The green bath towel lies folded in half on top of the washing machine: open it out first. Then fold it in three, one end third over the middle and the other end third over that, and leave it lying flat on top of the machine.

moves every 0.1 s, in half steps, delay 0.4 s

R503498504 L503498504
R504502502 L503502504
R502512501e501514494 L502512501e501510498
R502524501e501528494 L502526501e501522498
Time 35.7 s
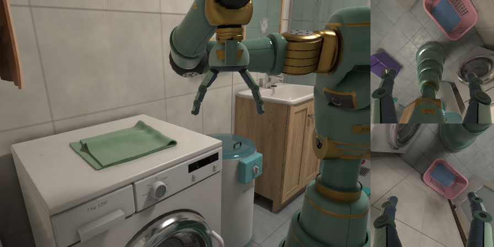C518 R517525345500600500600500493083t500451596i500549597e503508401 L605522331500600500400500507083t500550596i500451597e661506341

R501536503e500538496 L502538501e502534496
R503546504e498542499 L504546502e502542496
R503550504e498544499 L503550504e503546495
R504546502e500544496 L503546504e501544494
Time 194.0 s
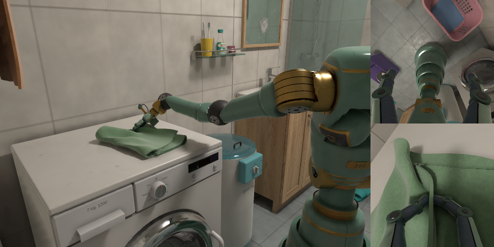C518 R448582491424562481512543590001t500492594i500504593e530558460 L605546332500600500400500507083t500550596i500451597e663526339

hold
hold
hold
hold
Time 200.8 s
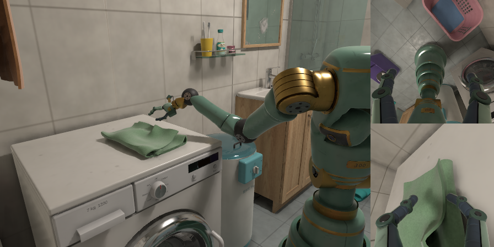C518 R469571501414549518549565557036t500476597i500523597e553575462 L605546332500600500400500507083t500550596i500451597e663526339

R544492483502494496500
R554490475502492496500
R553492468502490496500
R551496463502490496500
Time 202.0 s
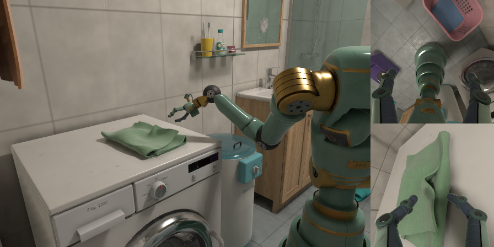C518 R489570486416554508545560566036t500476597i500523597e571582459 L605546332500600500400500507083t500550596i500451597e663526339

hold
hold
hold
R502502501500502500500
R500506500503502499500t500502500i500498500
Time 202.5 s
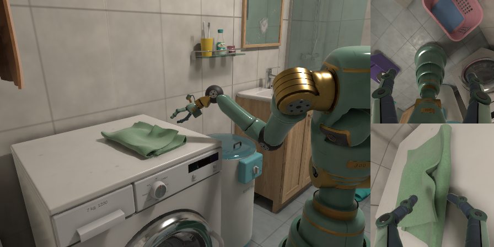C518 R490570485416554506544560567036t500476597i500523597e572582458 L605546332500600500400500507083t500550596i500451597e663526339

R497512496504502497500t500501500i500499500
R495516493504502495500t500501500
R493518492504504495500t500501500i500499500
R492520489506504496500
R491518487506504496500t500506499i500492499
R488514488506504496500t500501500i500499500
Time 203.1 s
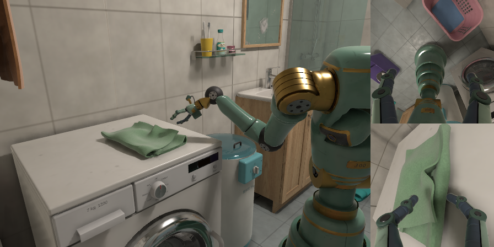C518 R490571484417555508545559567034t500477597i500522597e572582458 L605546332500600500400500507083t500550596i500451597e663526339

R489510490t500505499i500493499
R493506492500502500500t500499500i500501500
R494502495
R495500496
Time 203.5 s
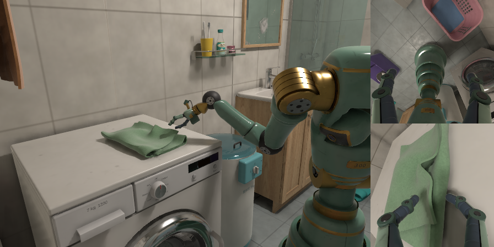C518 R487576481419557513549554568028t500480596i500519596e571585455 L605546332500600500400500507083t500550596i500451597e663526339

hold
hold
hold
R500500500t500503500i500496500
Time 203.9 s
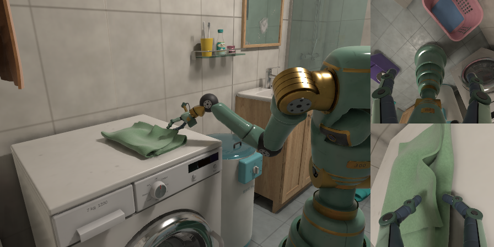C518 R486577480420558515550553568026t500481596i500518596e570585454 L605546332500600500400500507083t500550596i500451597e663526339

R497502496t500509498i500487497
R495504496t500505500i500496500
R497504496t500507498i500490497
R496504498t500502501i500500502
R496504498t500506498i500492497
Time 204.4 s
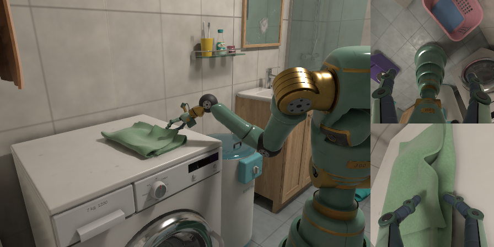C518 R485578479420558515550553568021t500483596i500515596e569586454 L605546332500600500400500507083t500550596i500451597e663526339

Rt500501501i500500502
R500502500t500502501i500498501
R501502503t500501502i500499502
R502502505t500503501i500497501
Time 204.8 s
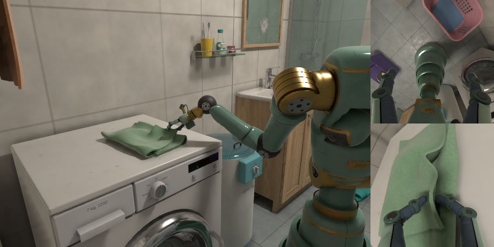C518 R484579478419557515550553568009t500489595i500509596e569586453 L605546332500600500400500507083t500550596i500451597e663526339

Rt500504500i500496500
Rt500505500i500495500
Rt500506500i500494500
Rt500506499
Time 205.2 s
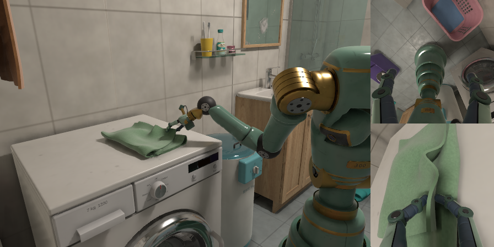C518 R484579478419557515550553568005t500491596i500507597e569586453 L605546332500600500400500507083t500550596i500451597e663526339

Rt500508499i500492499
Ri500493498
Rt500516491i500478487
Rt500527481i500465471
Rt500532472i500460456
Rt500531473i500461458
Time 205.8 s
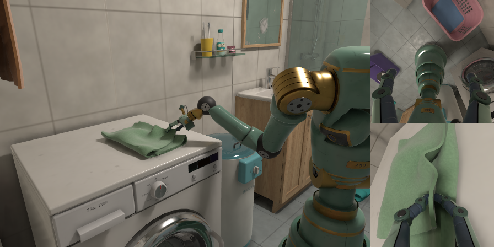C518 R484579478420558515550553568002t500494599i500506599e569586453 L605546332500600500400500507083t500550596i500451597e663526339

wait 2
Rt500530474i500463459
hold
Rt500529475
hold
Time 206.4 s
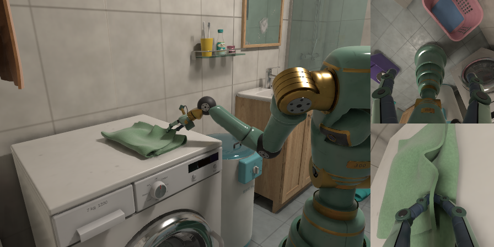C518 R484579478420558515550553568000t500495598i500504598e569586453 L605546332500600500400500507083t500550596i500451597e663526339

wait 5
R502496501
R503494499
R504490497498500499500
R504488497
R504486495497502501500
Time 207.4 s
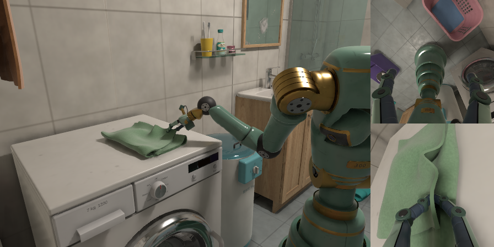C518 R484579478420558515550553568000t500497597i500503598e569586453 L605546332500600500400500507083t500550596i500451597e663526339

R505486494
R508486493497504501500
R509486491498504504500t500528476
R510488489496504503500
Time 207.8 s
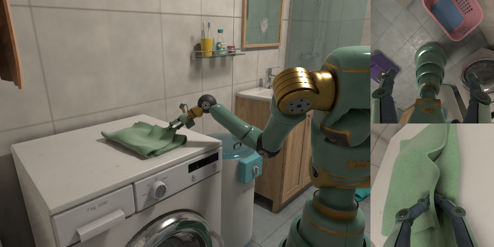C518 R484577477420558514551554567000t500497597i500503598e569586453 L605546332500600500400500507083t500550596i500451597e663526339

R510490489
R511494490496504503500
R512498488
R514500489496504503500
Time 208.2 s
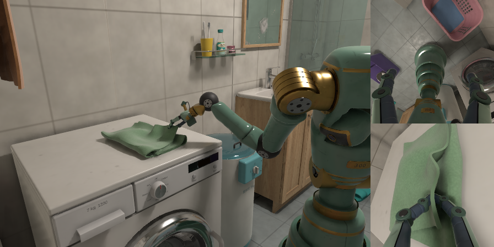C518 R486574474419557516552556565000t500498597i500503598e569587453 L605546332500600500400500507083t500550596i500451597e663526339

R513500491496504503500
R512502494499504502500
R511502496499504502500
R508502497497504501500
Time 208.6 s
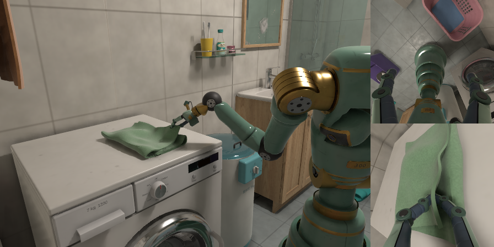C518 R488574472419556516553558562000t500498597i500503598e570588451 L605546332500600500400500507083t500550596i500451597e663526339

R507500499
hold
hold
R501500503
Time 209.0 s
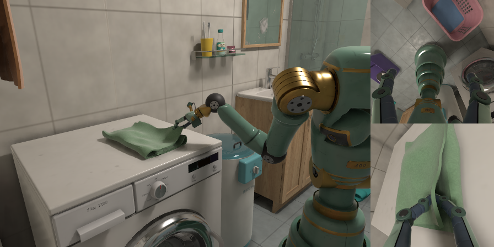C518 R490574470419555518554559560000t500498597i500503598e572589449 L605546332500600500400500507083t500550596i500451597e663526339

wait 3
R502500501499502502500
R502502501
R504506500
R504508500
R506508501501500503500
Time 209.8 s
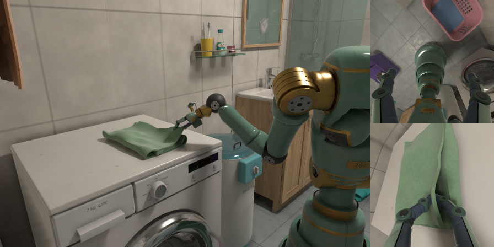C518 R490574470419555518554560559000t500498596i500503598e572590448 L605546332500600500400500507083t500550596i500451597e663526339

R505508503
R505506503
R506506505
R505504504
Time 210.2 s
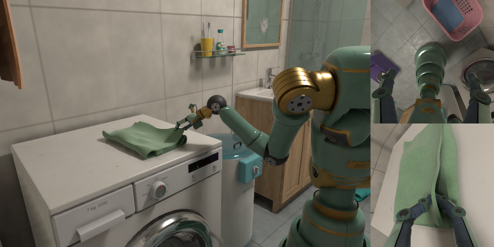C518 R491576470418555519554560559000t500498596i500503598e574591446 L605546332500600500400500507083t500550596i500451597e663526339

R503504504
hold
hold
hold
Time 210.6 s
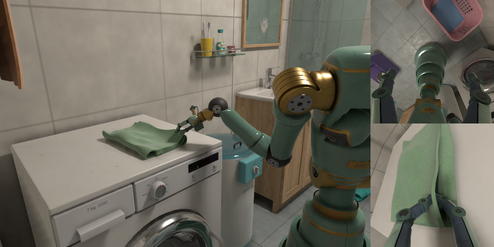C518 R492577470418554519554560559000t500498596i500503598e575591445 L605546332500600500400500507083t500550596i500451597e663526339

R497494496t500525480i500465465
R493490492499500497500t500515490i500476482
R494490495t500494498i500499495
R500494500t500495500i500504499
R503494504t500482500i500516498
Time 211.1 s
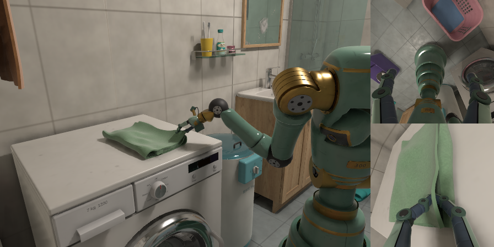C518 R492578470418554519554560559000t500498596i500503598e575591445 L605546332500600500400500507083t500550596i500451597e663526339

R506494505t500490501i500508499
R510494507t500484500i500515499
R514494509503500499500t500496500i500505500
R514492511504500497500t500493500i500509500
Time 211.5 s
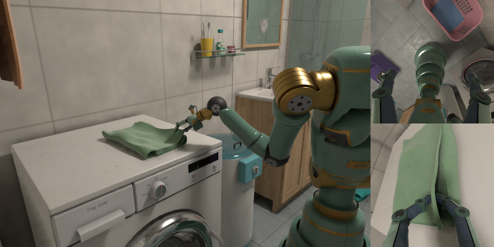C518 R491576469419555519554560559003t500493596i500507597e574591446 L605546332500600500400500507083t500550596i500451597e663526339

R515488514504500495500t500496500
R515482514504498495500t500494500i500507500
R514476513507496495500t500495500i500506500
R510470511508496493500t500493500i500507500
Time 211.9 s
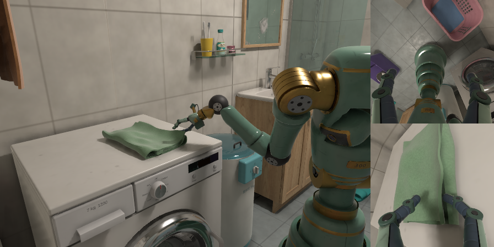C518 R493575471419555520555559560030t500479597i500519596e575590447 L605546332500600500400500507083t500550596i500451597e663526339

R504464506509496491500
R500462504511496492500t500493500i500508500
R496462503511496492500t500495500
R496476503
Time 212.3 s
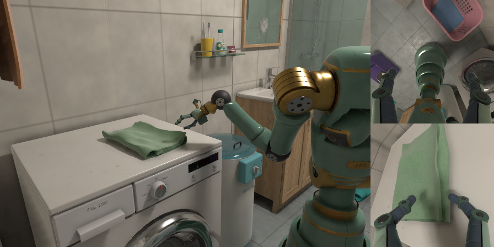C518 R496572473421557521556555562041t500473597i500526596e576588451 L605546332500600500400500507083t500550596i500451597e663526339

hold
hold
hold
hold
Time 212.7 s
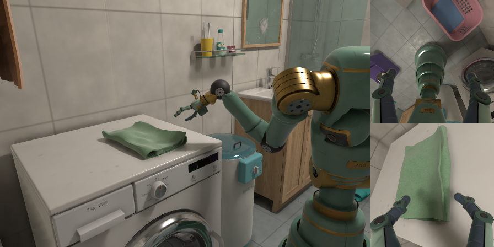C518 R496564474424560523557546568057t500466597i500533597e573582458 L605546332500600500400500507083t500550596i500451597e663526339

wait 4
R498502508t500504500i500494501
R493504514t500510500i500487500
R486506520t500505500i500494500
R477508525501502498500t500511499i500484498
R469512532t500499500i500502500
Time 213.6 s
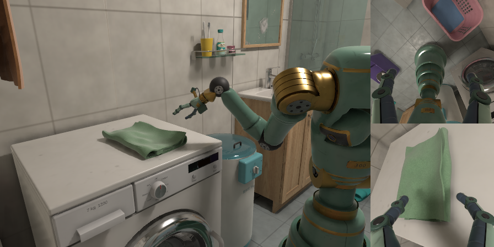C518 R495563474424561523557546568058t500465597i500534597e572582458 L605546332500600500400500507083t500550596i500451597e663526339

R462516537498502499500t500499500i500499500
R460522541498504499500t500501500i500501500
R461524539498504499500t500502500i500499500
R460526536498504499500t500507499i500490498
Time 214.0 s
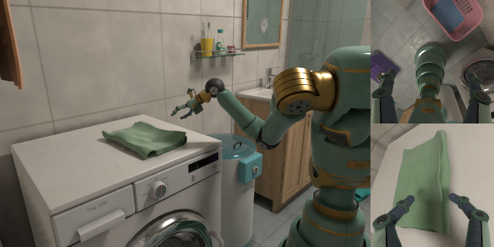C518 R490565479425561524558545568036t500475596i500522596e569581460 L605546332500600500400500507083t500550596i500451597e663526339

R459526534t500504500i500497500
R463526527500504500500t500508499i500489498
R468526520498504499500t500502500i500501501
R474522512t500504499i500495499
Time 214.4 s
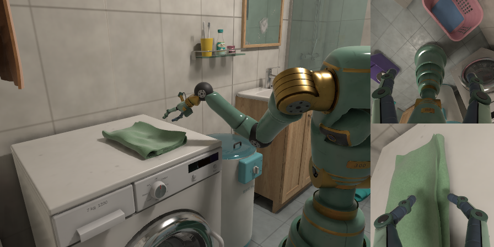C518 R482571487426562525560546565036t500476596i500522596e563579460 L605546332500600500400500507083t500550596i500451597e663526339

R480518506t500499500i500503501
R486512502
R489508499t500499501
hold
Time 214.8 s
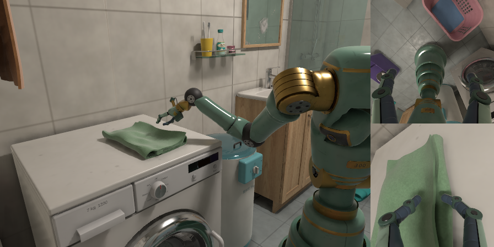C518 R475576491427563526562546564025t500481596i500516596e558579460 L605546332500600500400500507083t500550596i500451597e663526339

hold
Ri500501500
hold
R501500503
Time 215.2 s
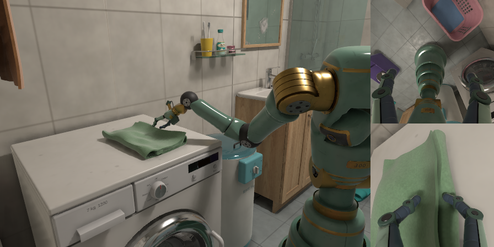C518 R471579491427563526562546564027t500481596i500518597e555579459 L605546332500600500400500507083t500550596i500451597e663526339

R502504501500502500500
R500506500t500501500i500499500
R498508499t500506498i500492498
R498508499t500502500i500498500
R499506497t500505499i500494499
R497504496t500499501i500501501
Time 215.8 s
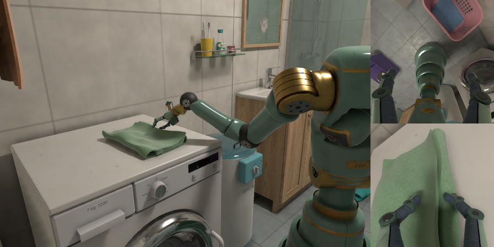C518 R471579491427563526562546563028t500481597i500519597e555579459 L605546332500600500400500507083t500550596i500451597e663526339

R495504496t500504499i500494499
R495502496t500499501i500501501
hold
R500500500i500503501
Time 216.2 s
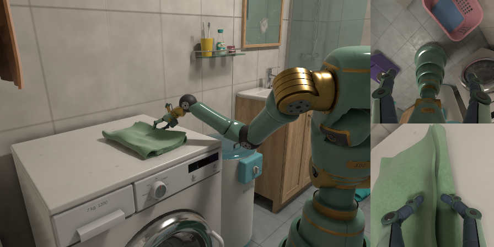C518 R470581490427563527563546563019t500485596i500515596e555580458 L605546332500600500400500507083t500550596i500451597e663526339

Rt500499500
hold
hold
R500498500499500502500t500501500i500499500
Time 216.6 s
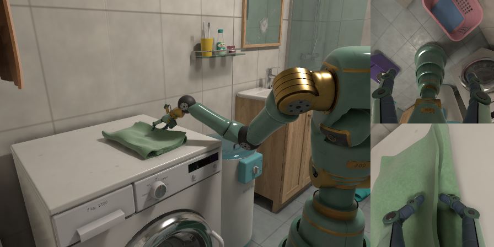C518 R469582489427563527563545563020t500484597i500515597e554580457 L605546332500600500400500507083t500550596i500451597e663526339

R498500499498500504500t500506498i500491497
R500500500498500504500t500505500i500495500
R500500500496500503500t500505500i500495500
R499500502496500503500t500503501i500497501
R501498503496500503500t500504500i500496500
R503498504496500505500t500505500i500495500
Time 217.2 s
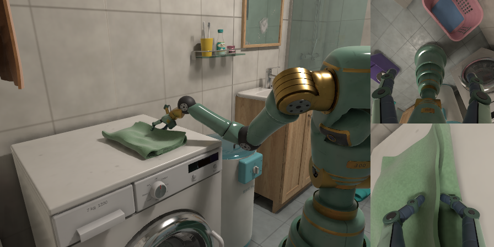C518 R469582489426562526562547563012t500488596i500511596e554581457 L605546332500600500400500507083t500550596i500451597e663526339

Rt500505500i500495500
Rt500505500i500495500
Rt500506500i500494500
Rt500507499i500493499
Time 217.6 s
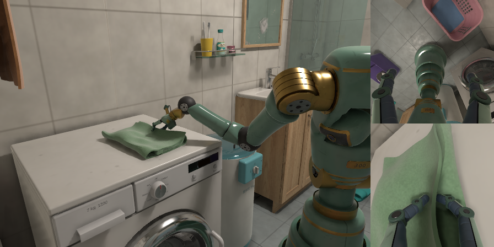C518 R469582489425561524561550562004t500493596i500508597e554581457 L605546332500600500400500507083t500550596i500451597e663526339

Rt500508499i500492499
Rt500510495i500486494
Rt500522486i500471480
Rt500530476i500461463
Rt500532473i500461459
hold
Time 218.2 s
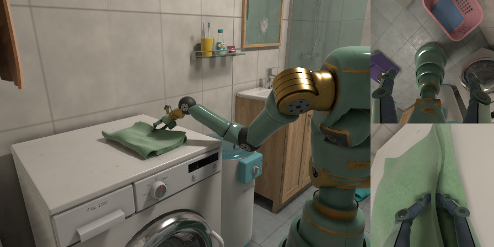C518 R469582489424561524560551561003t500494599i500508599e554581456 L605546332500600500400500507083t500550596i500451597e663526339

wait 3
R502494501499500502500
R501488498
R499480497
R499474497499502502500
R497468496501502503500
R494464495501502503500e493488510
R495464493500502504500
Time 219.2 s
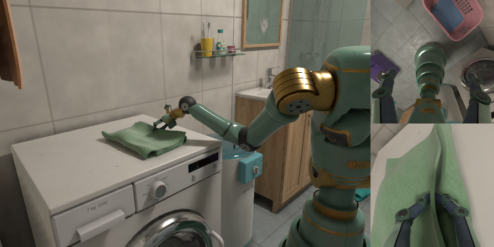C518 R469581489424560524560551561001t500495598i500507598e554581457 L605546332500600500400500507083t500550596i500451597e663526339

R495464493502502505500i500461460
R491464491502502505500
R489466490502502505500
R488466488503502504500
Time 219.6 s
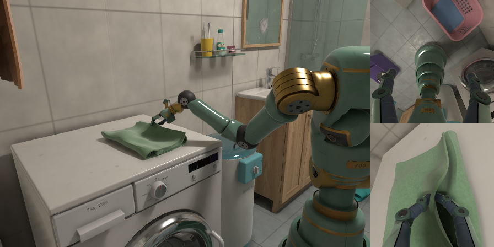C518 R467573487423559525560552561000t500495598i500506598e552578458 L605546332500600500400500507083t500550596i500451597e663526339

R487466485504502502500
R485468484504504502500
R484470483506504501500
R484472483508502497500
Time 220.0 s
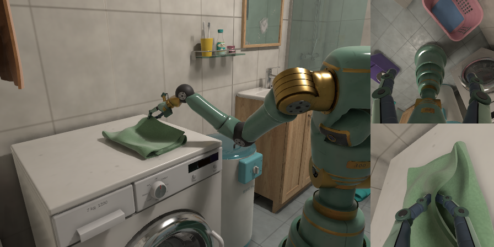C518 R465566485422556527559553561000t500496598i500506598e548577459 L605546332500600500400500507083t500550596i500451597e663526339

R484472483508502497500
R483474485508502497500i500462461
R484478483510502498500t500530475
R484478483511502496500
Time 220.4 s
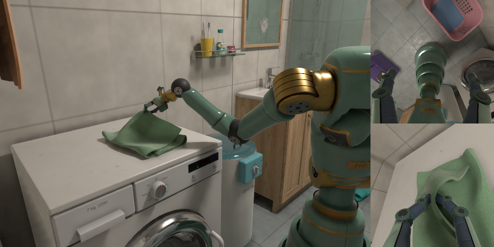C518 R461560481422554531560551561000t500496598i500506598e543574459 L605546332500600500400500507083t500550596i500451597e663526339

R485478484509502495500
R485482486510502494500
R485484486512502494500
R486486487512502494500
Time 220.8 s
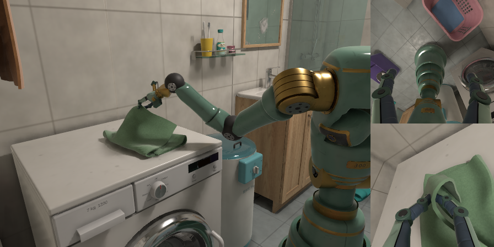C518 R457555477424554536562545564000t500496597i500505598e538570459 L605546332500600500400500507083t500550596i500451597e663526339

R490488489510500494500
R493492492507500495500
R495494496504500495500e494488504
R498496499503500499500e498492504
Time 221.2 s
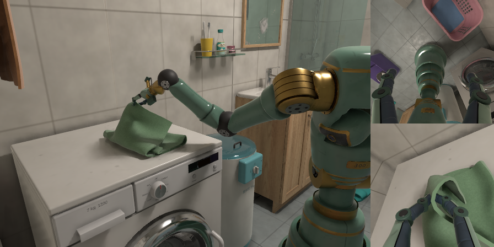C518 R454551474427554542565537566000t500497597i500505598e534566459 L605546332500600500400500507083t500550596i500451597e663526339

hold
hold
hold
hold
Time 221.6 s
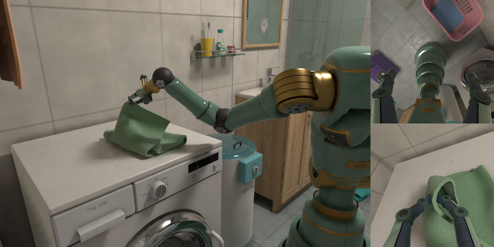C518 R452550472429554544566531568000t500497597i500505598e532564459 L605546332500600500400500507083t500550596i500451597e663526339

hold
hold
hold
hold
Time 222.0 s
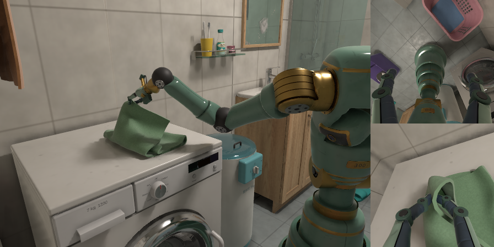C518 R452550472429554545566532568000t500497597i500505598e532564459 L605546332500600500400500507083t500550596i500451597e663526339

hold
hold
hold
hold
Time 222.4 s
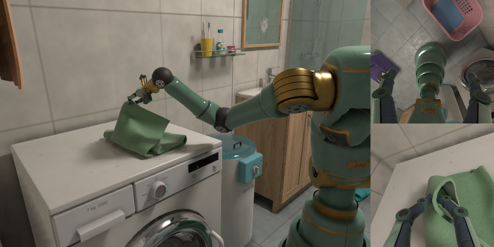C518 R452550472429554545566532568000t500497597i500505598e532564459 L605546332500600500400500507083t500550596i500451597e663526339

hold
hold
hold
hold
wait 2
